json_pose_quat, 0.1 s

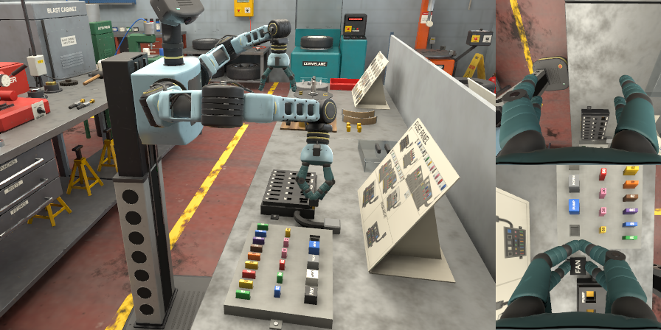R 488 -324 984, -5 -42 -90, -99 10 0, 0, tips 19 -4 130, 19 5 131, -19 16 130, -19 -18 130. L 381 309 1128, 0 0 -100, 99 -11 -1, 112, tips 19 66 131, 19 -66 131, -19 -66 131, -19 66 131. Base. Camera 396 -1248 1473, -8 91 -40, 100 8 -1
{"right": {"position": [0.488, -0.324, 0.984], "rotation": [0.163, 0.654, -0.725, 0.145], "gripper": 0.000, "thumb": [0.019, -0.004, 0.130], "index": [0.019, 0.005, 0.131], "middle": [-0.019, 0.016, 0.130], "ring": [-0.019, -0.018, 0.130]}, "left": {"position": [0.381, 0.309, 1.128], "rotation": [0.003, -0.745, -0.667, 0.001], "gripper": 0.112, "thumb": [0.019, 0.066, 0.131], "index": [0.019, -0.066, 0.131], "middle": [-0.019, -0.066, 0.131], "ring": [-0.019, 0.066, 0.131]}, "base": [0.000, 0.000, 0.000]}

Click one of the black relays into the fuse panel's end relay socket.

{"right": {"position": [0.487, -0.259, 0.984], "rotation": [0.163, 0.654, -0.725, 0.144], "thumb": [0.019, 0.023, 0.111], "index": [0.019, -0.034, 0.097], "middle": [-0.019, -0.023, 0.103], "ring": [-0.019, 0.022, 0.104]}}
